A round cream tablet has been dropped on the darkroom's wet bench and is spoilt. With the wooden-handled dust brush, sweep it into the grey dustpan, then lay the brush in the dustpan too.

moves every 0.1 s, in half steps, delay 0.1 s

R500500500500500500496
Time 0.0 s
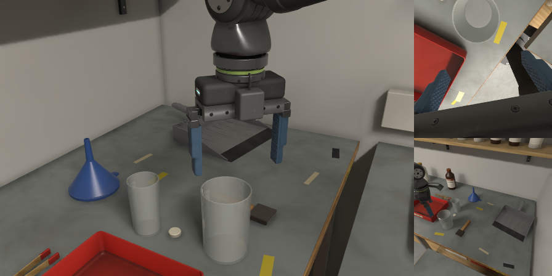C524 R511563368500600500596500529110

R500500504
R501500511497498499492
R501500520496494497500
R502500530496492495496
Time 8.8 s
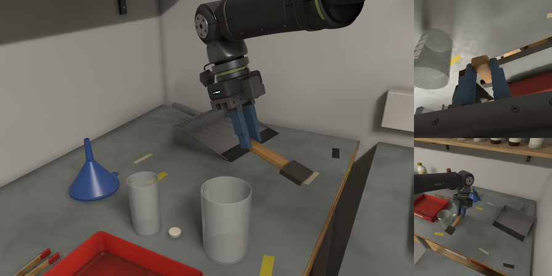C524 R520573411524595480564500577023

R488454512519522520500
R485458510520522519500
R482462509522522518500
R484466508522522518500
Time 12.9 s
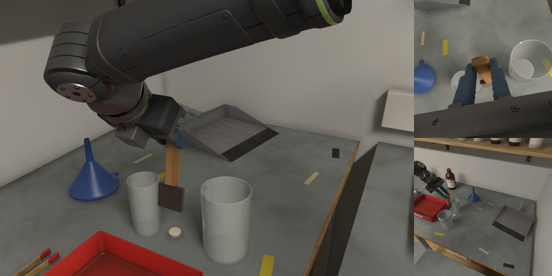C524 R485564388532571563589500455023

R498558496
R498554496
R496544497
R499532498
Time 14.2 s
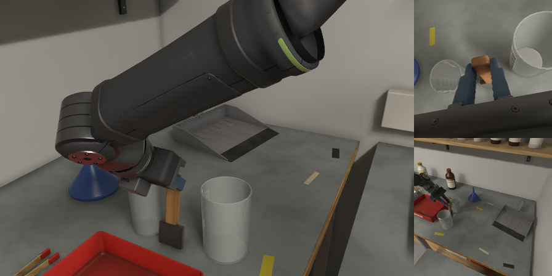C524 R484582388532571563589500455023

R506500513
R506498517
R508498521
R509500518
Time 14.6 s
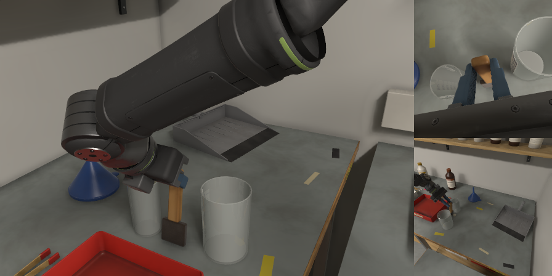C524 R486581390532571563589500455023

R509500518
R510500520
R511500522
R511498523500502500500
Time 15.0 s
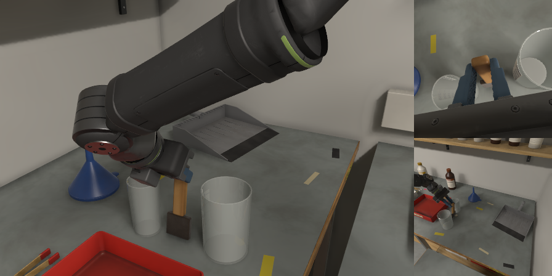C524 R488581394532571563589500455023

R513500527
R517502530500504500500
R518500531502506499500
R518500531502506499500
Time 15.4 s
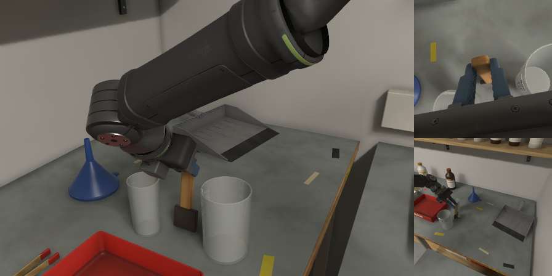C524 R491582400533571562588500453023

R519500533500506500500
R520500532500508500500
R520500532500508500500
R519498533500508500500
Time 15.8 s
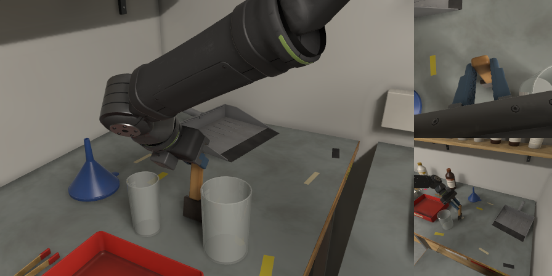C524 R495582407536571561586500448023

R520498532500508500500
R521500530500508500500
R522500531500508500500
R524500531500508500500
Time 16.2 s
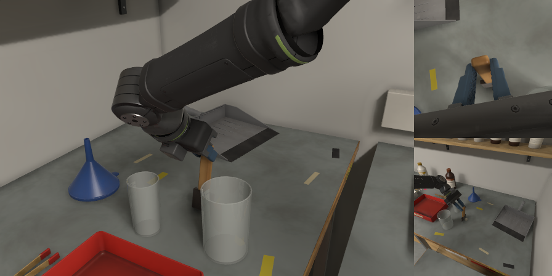C524 R499581414540571558582500443023

R524500531502506499500
R523500529502506499500
R520500528504506498500
R520498528506504495500
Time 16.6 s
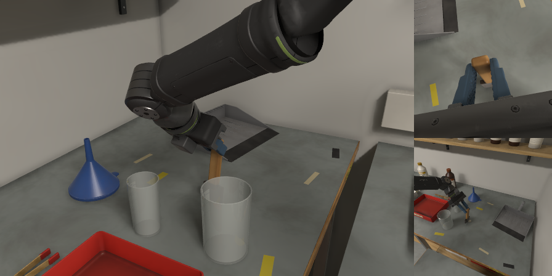C524 R504581421543570556579500439023

R517498521510502493500
R513498518512500492500
R515498517511500490500
R518500518511500490500
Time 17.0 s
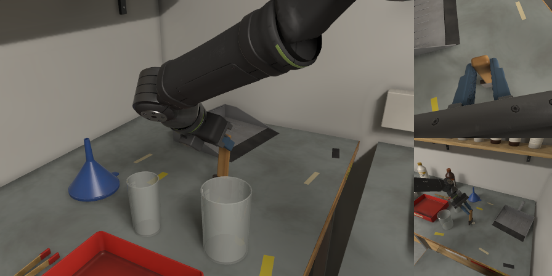C524 R508581426547565560578501438023

R515500517508500494500
R512500514
R509500509
R504500503
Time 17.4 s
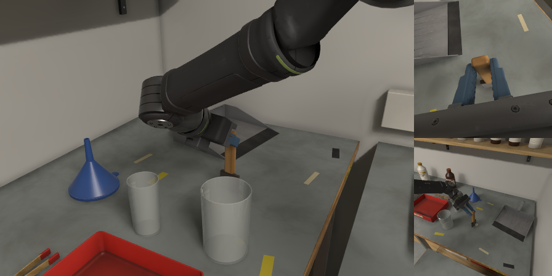C524 R511581430550559563578501437023

hold
hold
R505500506
R512500516
R520500528
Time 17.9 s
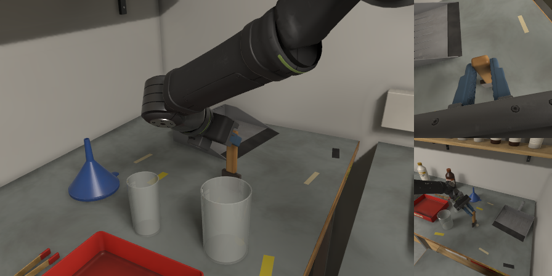C524 R512581431550559563578501438023

R526500534
R529500537
R527500536
R529500537
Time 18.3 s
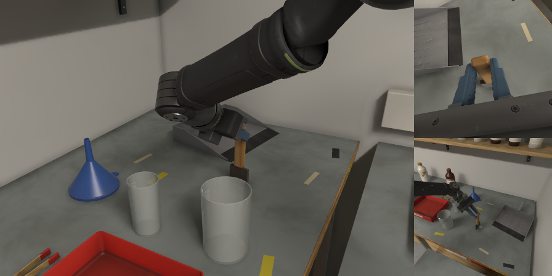C524 R517581437550559563578500437023

R528500535
R527500536502500499500
R527500536
R527500536
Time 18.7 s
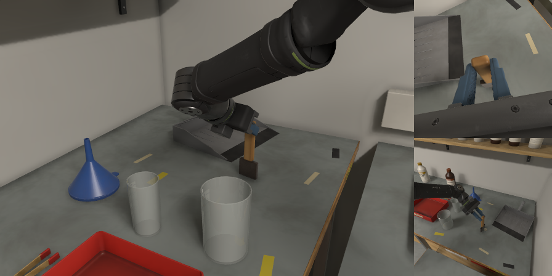C524 R523581446550559563578501437023

R526500534
R524500531500494500500
R518500523498486501500
R513500518496482502500
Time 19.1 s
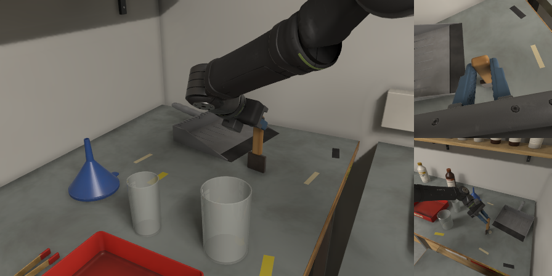C524 R529581453549559564579501439023

R510498515496478502500
R510500515495478504500
R511500517494478505500
R508500516491480504500
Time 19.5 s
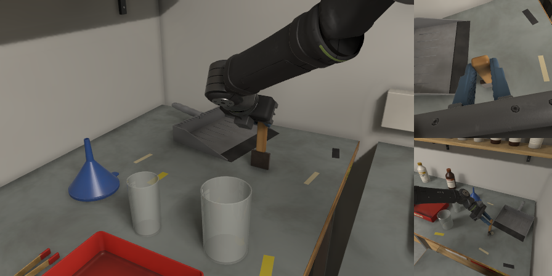C524 R532581457538562569587501451023

R508500516491480504500
R506500517491482504500
R505500515491482504500
R503502514490482503500
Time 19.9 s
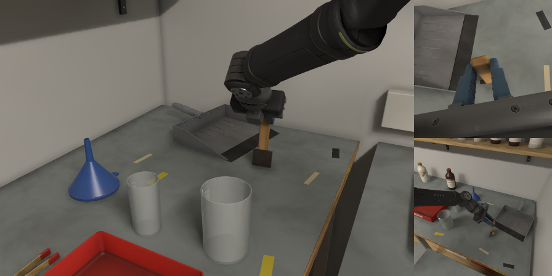C524 R533581461525567569594501465023

R503502516490484503500
R501502515490484503500
R501502515490484503500
R500502513492484502500
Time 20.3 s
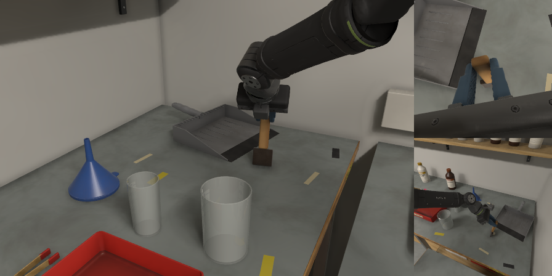C524 R534582464515573567597500477023

R499500516492484502500
R499502516492484502500
R498502514492484502500
R499502512494484501500
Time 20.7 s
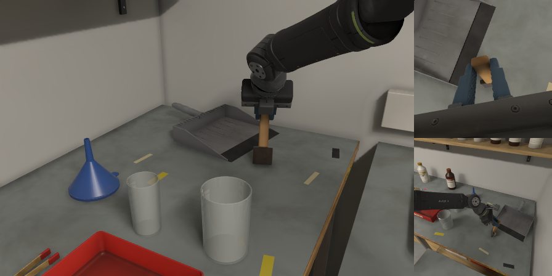C524 R534582467506577563599501490023

R497502513493484499500
R495502512494484501500
R495502512496482500500
R496500511497480499500
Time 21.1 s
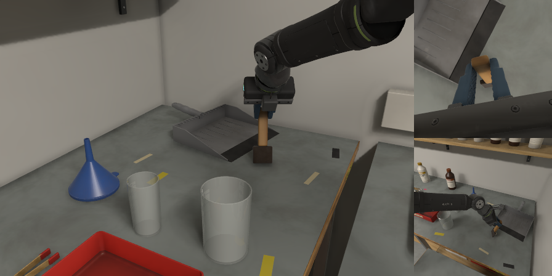C524 R533583470498581559600501502023

R495500509497480499500
R495500507498480501500
R494500505498482501500
R494500505500480500500
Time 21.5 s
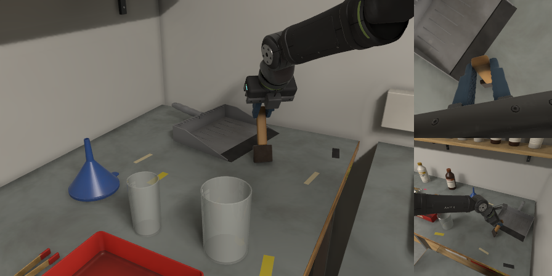C524 R532583472490582557599501517023

R493500504500480500500
R493500504500480500500
R493500504500480500500
R492500502501480502500
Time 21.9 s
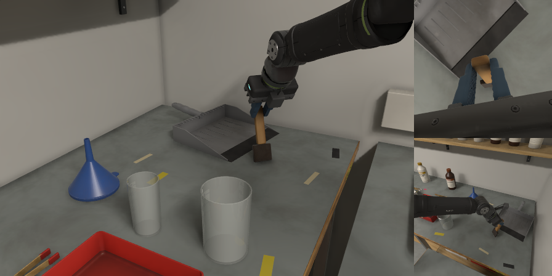C524 R530582473482582554595500531023

R494498501503480501500
R496498500505482502500
R495498498506482504500
R496498495506482504500
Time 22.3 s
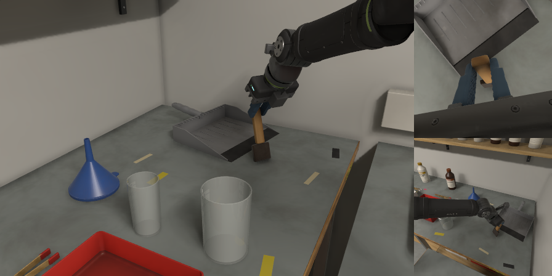C524 R529582473473581553589500545023

R499498494507484505500
R502496495507486505500
R502498495507486505500
R500498496507486505500
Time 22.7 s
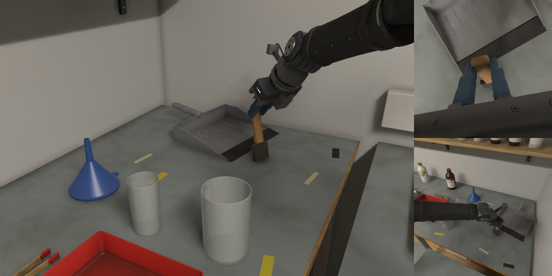C524 R529582472464577553583501556023

R500498496507486505500
R502498495508486507500
R503498496508488507500
R503498496507488505500
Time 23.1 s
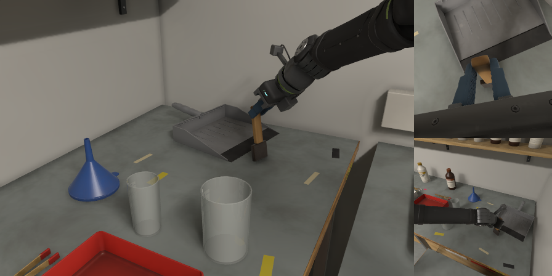C524 R529582471455572553577501564023

R501498497507486505500
R502498499508484507500
R502500499506484508500
R501500497505488506500
